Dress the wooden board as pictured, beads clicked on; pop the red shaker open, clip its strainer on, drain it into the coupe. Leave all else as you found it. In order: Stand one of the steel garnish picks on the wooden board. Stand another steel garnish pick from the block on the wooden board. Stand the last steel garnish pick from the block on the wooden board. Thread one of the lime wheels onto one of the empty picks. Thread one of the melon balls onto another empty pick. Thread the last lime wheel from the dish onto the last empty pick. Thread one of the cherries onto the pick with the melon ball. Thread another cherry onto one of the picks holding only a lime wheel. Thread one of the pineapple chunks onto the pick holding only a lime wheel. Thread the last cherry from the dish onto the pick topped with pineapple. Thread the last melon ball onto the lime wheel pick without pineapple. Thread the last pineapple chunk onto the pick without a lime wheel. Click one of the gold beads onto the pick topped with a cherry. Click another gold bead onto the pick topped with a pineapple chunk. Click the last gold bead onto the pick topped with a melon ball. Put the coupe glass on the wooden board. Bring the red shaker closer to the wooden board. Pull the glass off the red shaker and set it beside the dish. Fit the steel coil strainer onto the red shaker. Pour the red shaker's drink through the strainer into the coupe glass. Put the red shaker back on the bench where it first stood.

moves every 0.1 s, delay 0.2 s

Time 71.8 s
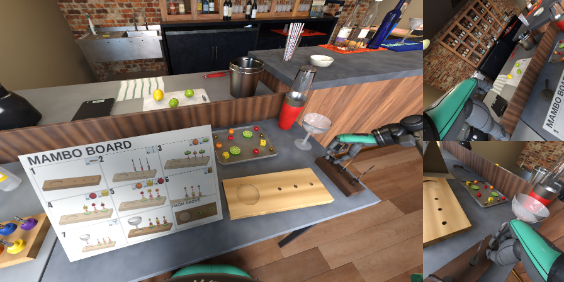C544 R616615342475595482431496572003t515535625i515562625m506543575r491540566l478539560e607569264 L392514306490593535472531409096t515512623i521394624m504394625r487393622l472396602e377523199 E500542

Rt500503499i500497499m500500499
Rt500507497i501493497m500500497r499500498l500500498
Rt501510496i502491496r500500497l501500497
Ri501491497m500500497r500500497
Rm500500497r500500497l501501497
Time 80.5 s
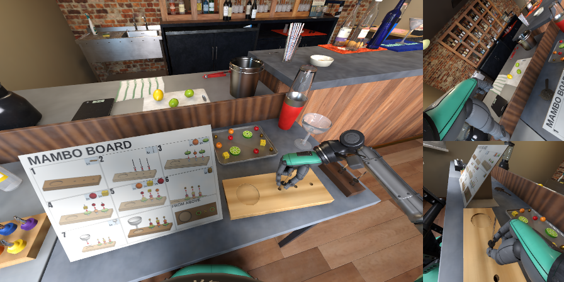C544 R558614315476591466411493545000t515537625i516559625m507545563r490543556l478542551e607582242 L392514306490593535472531409096t515512623i521394624m504394625r487393622l472396602e377523199 E500542

R500498499
hold
hold
R499500500501500498500
R498501499502500495500
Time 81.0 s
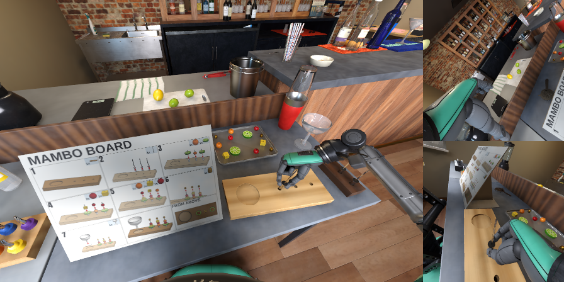C544 R558613315476591466411493545000t515537625i516559625m507545563r490543556l478542551e607581241 L392514306490593535472531409096t515512623i521394624m504394625r487393622l472396602e377523199 E500542

R498501499502500494500
R498501499502500495500t501509497
R499502500502500497500
R499503500
R500502500
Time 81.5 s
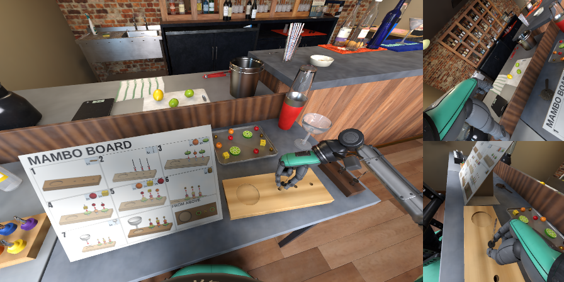C544 R557614315483594469411498545000t515537625i516559625m507545563r490543556l478542551e608581241 L392514306490593535472531409096t515512623i521394624m504394625r487393622l472396602e377523199 E500542

hold
hold
R500501499
R500501498
R500501499498500500500
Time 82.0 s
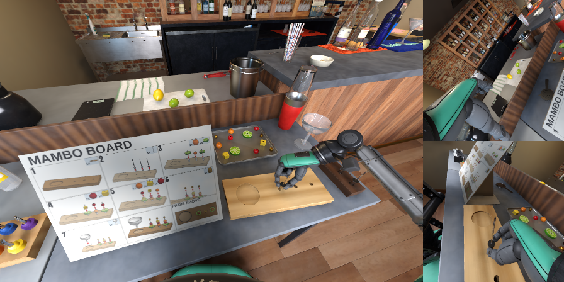C544 R557614315483594470411498545000t515537624i516559625m507545563r490543556l478542551e608581241 L392514306490593535472531409096t515512623i521394624m504394625r487393622l472396602e377523199 E500542

R501501501496500501500
R501501502495500502500
R501502502495500503500
R501502502495500503500
R501502502495500503500
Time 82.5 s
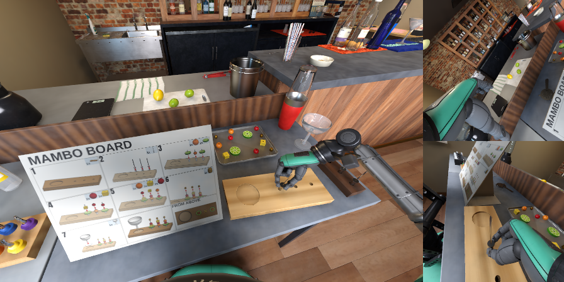C544 R557614314481592465411499545000t515537624i516559625m507545563r490543556l478542551e607581242 L392514306490593535472531409096t515512623i521394624m504394625r487393622l472396602e377523199 E500542

R501503501495500502500
R501504501496500502500
R501503501
R501502500499500500500
R501502500
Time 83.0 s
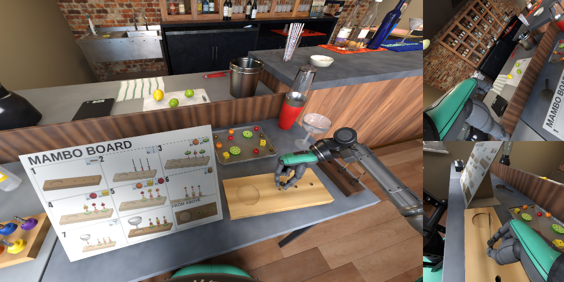C544 R557615315477588458411498545000t516538624i516559625m507545563r490543556l478542551e606582246 L392514306490593535472531409096t515512623i521394624m504394625r487393622l472396602e377523199 E500542

hold
hold
R500500499
R500498499
hold
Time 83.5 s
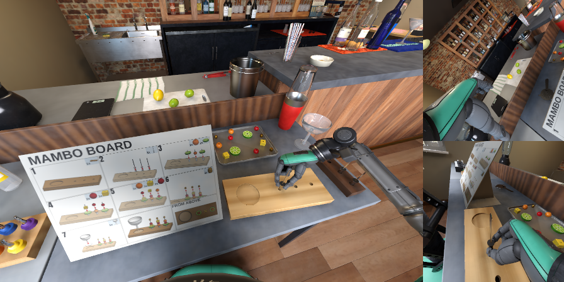C544 R557615315477587457411499545000t516538624i516559625m507545563r490543556l478542551e605582246 L392514306490593535472531409096t515512623i521394624m504394625r487393622l472396602e377523199 E500542

R500499500
hold
hold
hold
R500499501499500501500
R500500501498500503500
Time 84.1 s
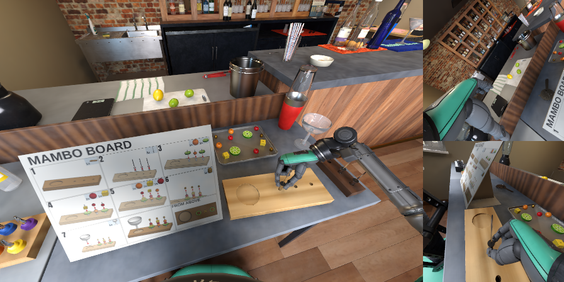C544 R557614315477587457411499545000t515537624i516559625m507545563r490543556l478542551e605582246 L392514306490593535472531409096t515512623i521394624m504394625r487393622l472396602e377523199 E500542

R500501501497500503500
R500502501498500503500
R500501500499500502500
hold
hold
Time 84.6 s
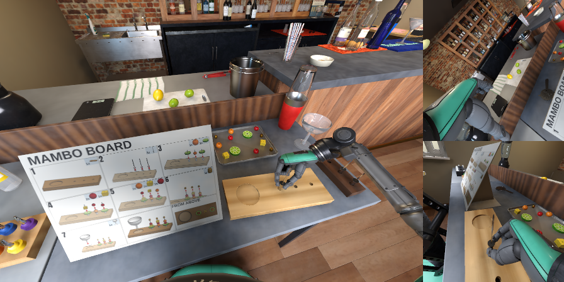C544 R557615315473585454411496545000t516537624i516559625m507545563r490543556l478542551e604582247 L392514306490593535472531409096t515512623i521394624m504394625r487393622l472396602e377523199 E500542

hold
R500502501499500501500
R501504501498500502500
hold
hold
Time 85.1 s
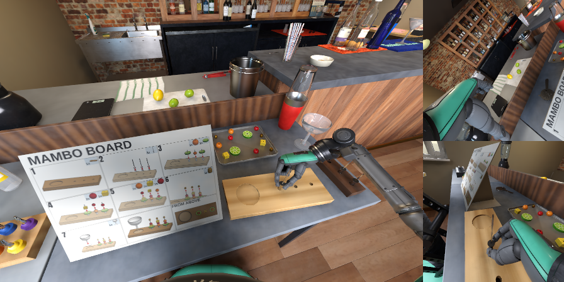C544 R557615315472584453411496545000t516537624i516559625m507545563r490543556l478542551e604583247 L392514306490593535472531409096t515512623i521394624m504394625r487393622l472396602e377523199 E500542

hold
R500502500
R500504500
R500504500
hold
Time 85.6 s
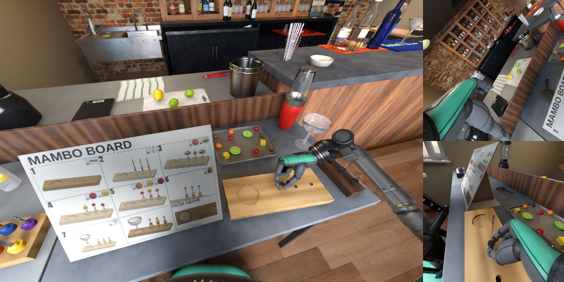C544 R557616315472583453411496545000t516537624i516559625m507545563r490543556l478542551e604583247 L392514306490593535472531409096t515512623i521394624m504394625r487393622l472396602e377523199 E500542

hold
hold
Rt501504499i501495498
Rt501500500i500499500
Rt500499500i500501500
Rt500499500i500502500
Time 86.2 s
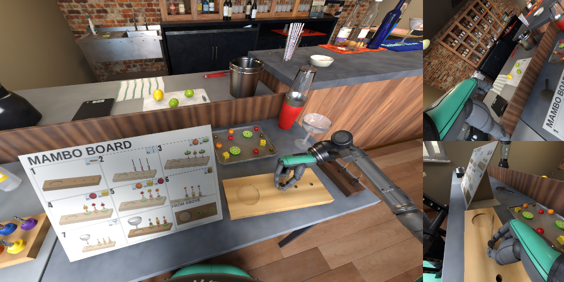C544 R557617315472583453411496545000t516537624i516559625m507545563r490543556l478542551e603583247 L392514306490593535472531409096t515512623i521394624m504394625r487393622l472396602e377523199 E500542

Rt500498500i500502500
Rt500497500i500503500
Rt499491500i499508500m500498503r500498504l500499502
Rt500491500i499507500m500498505l501498505
Rt500493500i499504500m500498507r500498507l500499504
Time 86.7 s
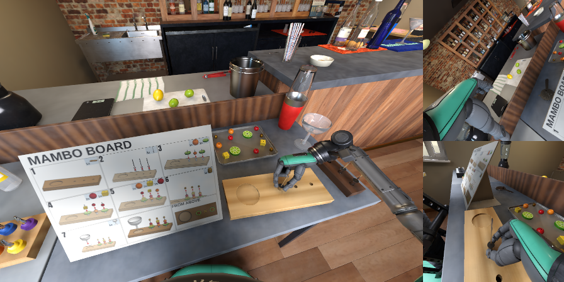C544 R557617315472583453411495545005t516534625i516562626m507545563r490543556l478542551e603583247 L392514306490593535472531409096t515512623i521394624m504394625r487393622l472396602e377523199 E500542

Rm500500506r500500504
Rm500501506r500500504l500500502
Rr500500502
Rr500500502
Rr500500502l500500502
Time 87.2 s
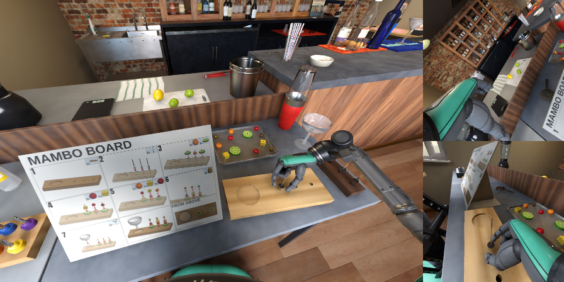C544 R557617315472583453411495545016t515525625i515569626m507543572r490541563l478540556e603583247 L392514306490593535472531409096t515512623i521394624m504394625r487393622l472396602e377523199 E500542

R500495500
R500486500r500499501
R500474500l501500501
R500465500
R500460500l501499501
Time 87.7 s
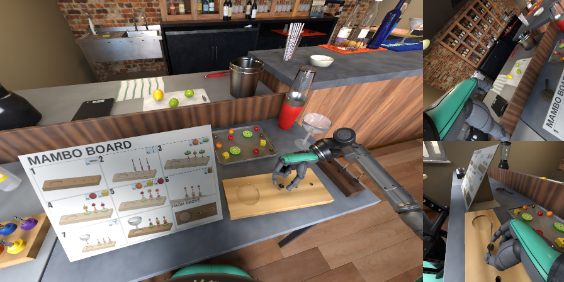C544 R557613315472583453411495545016t515525625i515569626m507544574r490540566l478540559e604583247 L392514306490593535472531409096t515512623i521394624m504394625r487393622l472396602e377523199 E500542

R500458500
R501460500
R503464500
R510472501500502501500
R521480502501504502500
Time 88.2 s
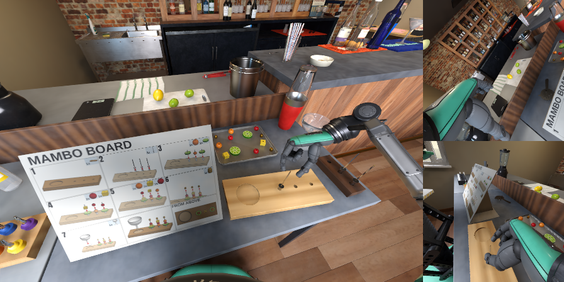C544 R557592315472584453411495545016t515525625i515569626m507544574r490540566l479539560e607578250 L392514306490593535472531409096t515512623i521394624m504394625r487393622l472396602e377523199 E500542

R533486502502506503500
R544489503503508502500
R549490505504510500500
R550490507505510496500
R549493510505509492500
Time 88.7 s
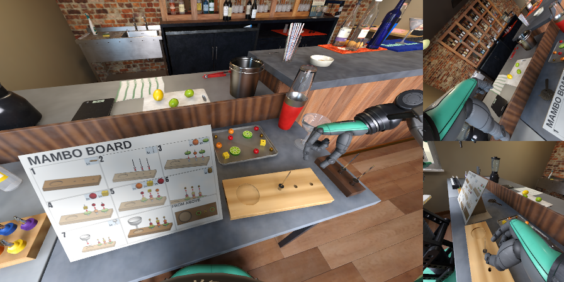C544 R573583317465584460417491554016t515525625i515569626m507544574r490540566l479539560e612573248 L392514306490593535472531409096t515512623i521394624m504394625r487393622l472396602e377523199 E500542

R548496513506508490500
R548499515506504491500
R548502517505500493500
R546506517505497495500e503481519
R543509517505495496500e501480521
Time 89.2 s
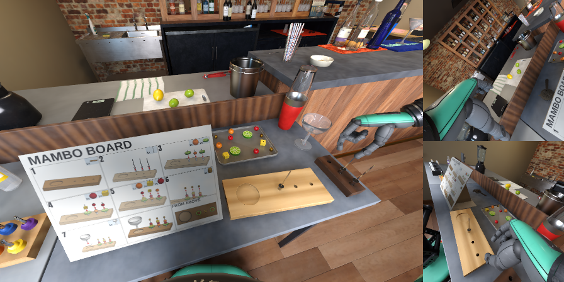C544 R600581324471592473423495564016t515525625i515569626m507544574r490540566l479539560e617565246 L392514306490593535472531409096t515512623i521394624m504394625r487393622l472396602e377523199 E500542

R534511513504496496500
R522512509503497497500
R511510504
R504504502
hold
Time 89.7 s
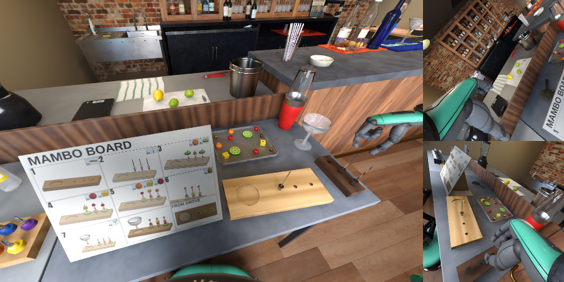C544 R618587330478595477419495559016t515525625i515569626m507544574r490540566l479539560e616559256 L392514306490593535472531409096t515512623i521394624m504394625r487393622l472396602e377523198 E500542

hold
hold
R501509500
R502520501
R501531501
R501537501
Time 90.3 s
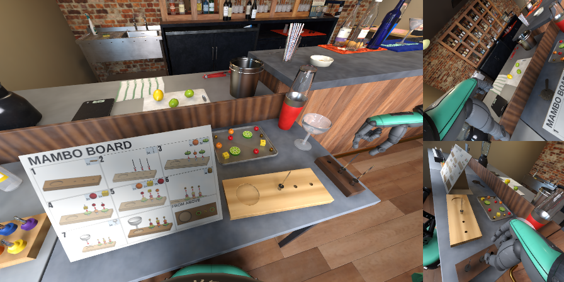C544 R619588331479595478419496559016t515525625i515569626m507544574r490540566l479539560e616559257 L392514306490593535472531409096t515512623i521394624m504394625r487393622l472396602e377523199 E500542

R500539500
R500537500
R500530500
R500523500
R500517500
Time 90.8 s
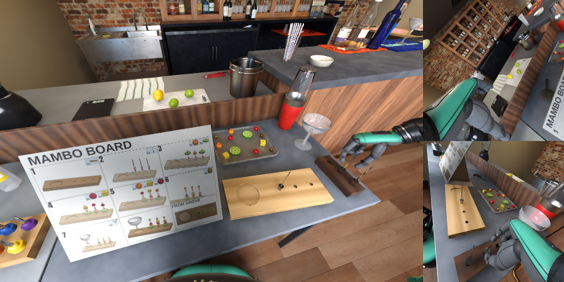C544 R619607331478595477419496559016t515525625i515569626m507544574r490540566l479539560e613564257 L392514306490593535472531409096t515512623i521394624m504394625r487393622l472396602e377523199 E500542

R500514500
R500508500
hold
hold
hold
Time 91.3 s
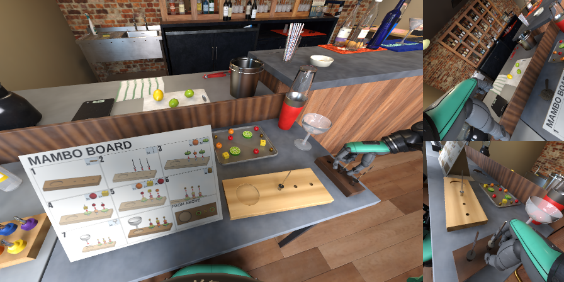C544 R619616331479595478419496559016t515525625i515569626m507544574r490540566l479539560e611567259 L392514306490593535472531409096t515512623i521394624m504394625r487393622l472396602e377523199 E500542

R499500499
Rt499500500
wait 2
Rt500506500i500494500
hold
Rt500506500i500494500
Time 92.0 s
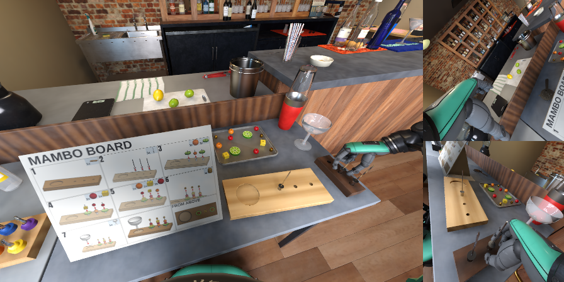C544 R619616331479595477419496559016t515525625i515569626m507544574r490540566l479539560e611567258 L392514306490593535472531409096t515512623i521394624m504394625r487393622l472396602e377523199 E500542

Rt500505500i501494500
Rt500505500i501494500
Rt500506500i501494500
Rt499506500i500494500
Rt500502499i500496499
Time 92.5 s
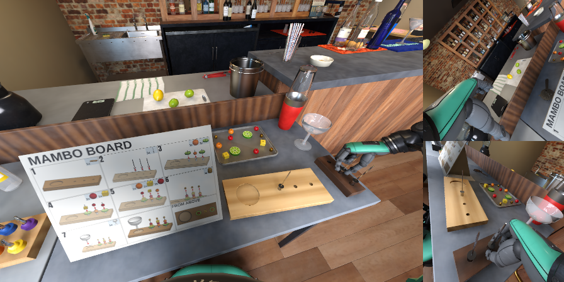C544 R619616331479595477419496559003t515534625i516559626m507544574r490540566l479539560e611567258 L392514306490593535472531409096t515512623i521394624m504394625r487393622l472396602e377523199 E500542

Rt500506498i501492497m500500499r500500499l500500499
Rt501509497i502490496m500500497r500500497l500500497
Rt501506498i501494498l501500497
Rt501505498i501495498m500500497r500500497
Rm500500497r500501498l500501498
